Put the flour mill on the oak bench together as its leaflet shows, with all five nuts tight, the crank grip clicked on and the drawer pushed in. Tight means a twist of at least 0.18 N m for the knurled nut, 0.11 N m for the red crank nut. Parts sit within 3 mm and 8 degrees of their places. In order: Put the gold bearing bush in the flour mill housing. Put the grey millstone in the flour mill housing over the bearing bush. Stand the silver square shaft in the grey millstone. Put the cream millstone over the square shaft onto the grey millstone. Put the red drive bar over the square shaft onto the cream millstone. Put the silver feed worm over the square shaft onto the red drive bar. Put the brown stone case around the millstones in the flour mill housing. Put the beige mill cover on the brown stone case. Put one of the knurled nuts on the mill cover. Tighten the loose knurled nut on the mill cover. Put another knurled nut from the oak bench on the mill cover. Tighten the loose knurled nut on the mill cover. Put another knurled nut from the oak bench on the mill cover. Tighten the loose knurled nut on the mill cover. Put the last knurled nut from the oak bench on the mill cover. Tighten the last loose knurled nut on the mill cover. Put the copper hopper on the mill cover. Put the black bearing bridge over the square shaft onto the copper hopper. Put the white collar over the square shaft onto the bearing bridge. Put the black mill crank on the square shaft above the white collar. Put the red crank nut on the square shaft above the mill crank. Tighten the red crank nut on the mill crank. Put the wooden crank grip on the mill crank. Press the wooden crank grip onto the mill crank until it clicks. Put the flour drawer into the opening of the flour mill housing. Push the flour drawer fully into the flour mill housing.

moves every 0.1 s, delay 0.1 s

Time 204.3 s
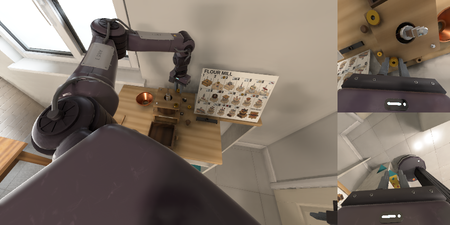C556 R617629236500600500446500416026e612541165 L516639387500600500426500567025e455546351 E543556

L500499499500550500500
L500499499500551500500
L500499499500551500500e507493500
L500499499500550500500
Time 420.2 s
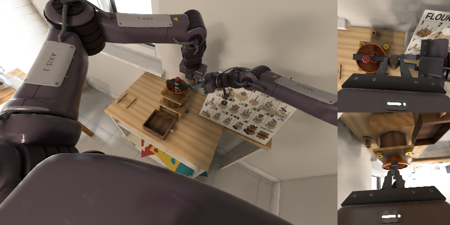C556 R533617376430558541449500414010e606552276 L533609376520593532586499449032e450531331 E520556

L499509501
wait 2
L499504500
L499501500
L500499501
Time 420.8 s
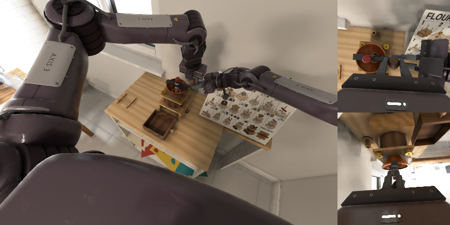C556 R533617376430558541450500414010e605552276 L532609376519593532586499450032e449531331 E520556

L500497500
hold
hold
hold
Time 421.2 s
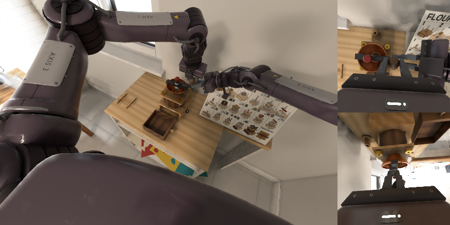C556 R532616376429558541450500414010e606552276 L532608376518593532586500450032e450530330 E520556

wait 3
L502500500502500498500
L502500500504500497500
L502499501508500495500
L502499501512500493500
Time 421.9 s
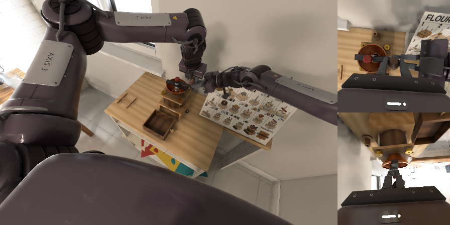C556 R532616376429558541450500414010e606552275 L532607376520592534586500449032e448530330 E520556

L502498501514499492500
L502498500514499491500
L502497500514500491500
L502497500514500491500e486504499
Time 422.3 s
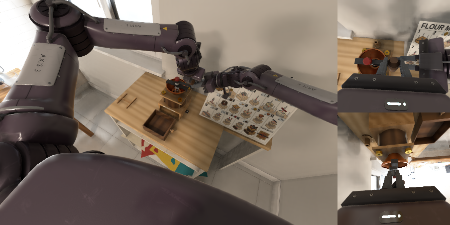C556 R532616376429558541450500414010e606552276 L532607376529581551587500450032e441532330 E520556

L502496500513500492500
L502496500511500493500
L502497500509500494500
L502497500507500495500
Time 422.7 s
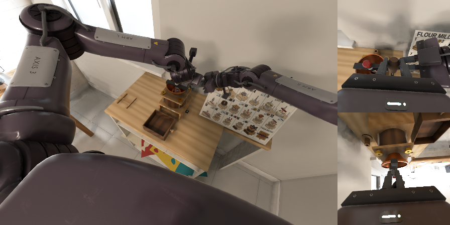C556 R532616376429558541450500414010e606552276 L533606377538565566586500450032e434534329 E520556

L502497499505500497500
L501497499503500498500
hold
hold
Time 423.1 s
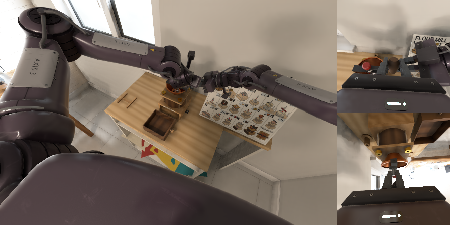C556 R532615376429557541450500413010e606552276 L533605377540560569586501450032e433535329 E520556

hold
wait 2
L499496498
L497492498
L495489497
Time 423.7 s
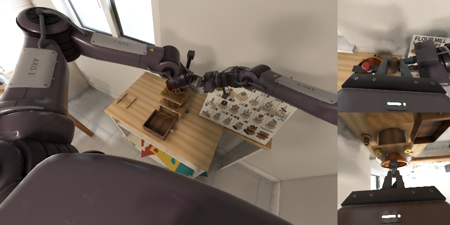C556 R532615376429557541450500413010e606552276 L533604377540559570586500450032e432535329 E520556

L495488497
L496490497
L498493498
hold
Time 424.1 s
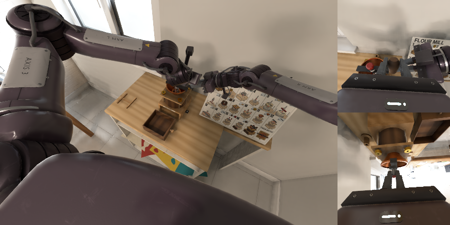C556 R532615376429557541450500413010e606552276 L531600376541559570586500450032e430533328 E520556

hold
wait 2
R500499498500500500516 L499499498
hold
hold
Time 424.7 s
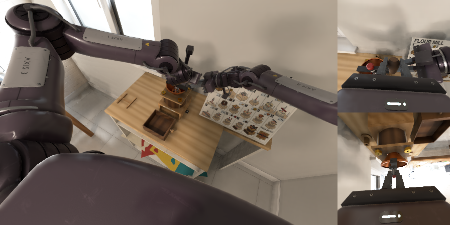C556 R532615376429557541450500413010e606552276 L531600376540559570586500450032e430533328 E520556

hold
hold
hold
R502497497
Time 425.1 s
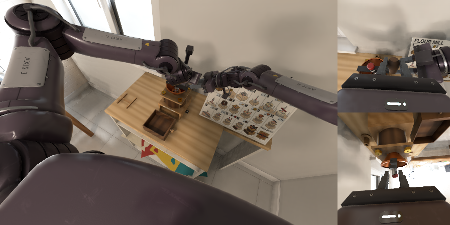C556 R532615376429557541450500413026e606552276 L531600376540559570586500450032e430533328 E520556

R506493495
R509486493
R511479492
R513479487500500498500
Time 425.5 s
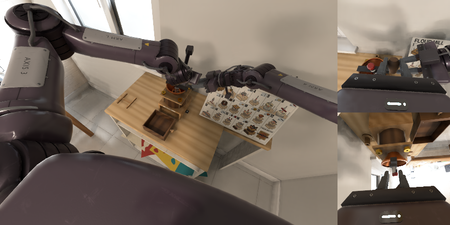C556 R535611374429557541450500413026e609549272 L531600376540559570586500450032e430533328 E520556

R515484480499499496500
R519492473498499494500
R524498466498498492500
R528502461498497491500
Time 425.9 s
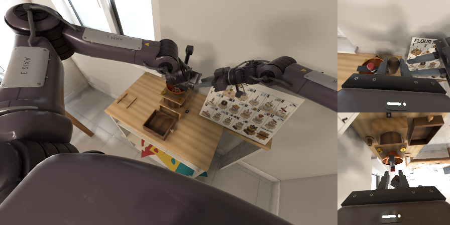C556 R541606366432562540450502413026e614545266 L531600376540559570586500450032e430533328 E520556

R530506458497497489500e514484475
R531508457496496488500e511482476
R532508456496496487500
R532509456495496486500
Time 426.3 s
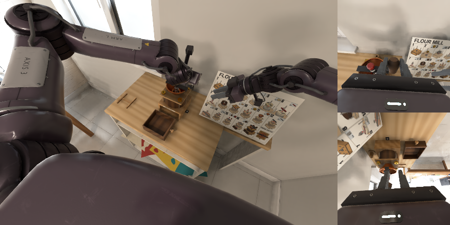C556 R555608349441573534455506411026e621537254 L531600376540559570586500450032e430533329 E520556

R532509456495495485500
R532508456494495485500
R533508456494495486500
R533509456494495486500e503491481
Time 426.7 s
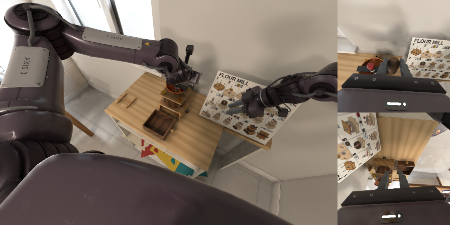C556 R569611330457586526462508408026e626533242 L531600376540559570586500450032e430533329 E520556

R533508456494495486500
R533507456494495486500
R532508455493494486500e505506481
R532508456493495487500
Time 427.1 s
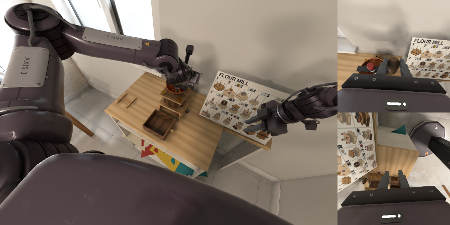C556 R584615311474595516471508405026e628531231 L531600376540559570586500450032e430533329 E520556

R533508457494495488500
R532510458494495489500
R529512460494496490500
R524514466496497492500
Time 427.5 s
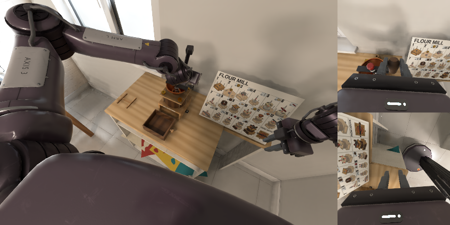C556 R599619292491599506480504402026e630537220 L531600376540559570586500450032e430533329 E520556

R518516474497498494500
R511515483497499496500
R505511493
R501507498
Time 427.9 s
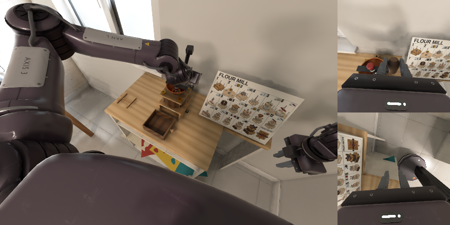C556 R607626281499600500483500401026e630542212 L531600377540559570586500450032e430533329 E520556

hold
hold
R499499498
hold
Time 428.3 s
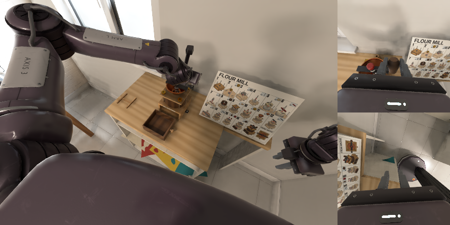C556 R608628280500600500483500401026e630542212 L531600376540559570586500450032e430533329 E520556

hold
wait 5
L498499499
hold
hold
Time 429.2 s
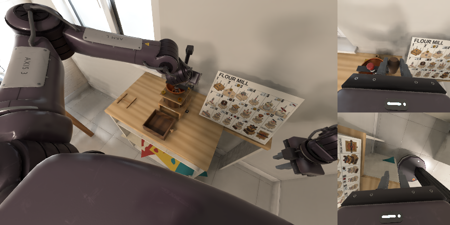C556 R608628280500600500483500401026e630542212 L531600376540559570586500450032e430533329 E520556

L498499500502499499500
L499500500504498498500
L500502500507497497500
L501502501511496495500
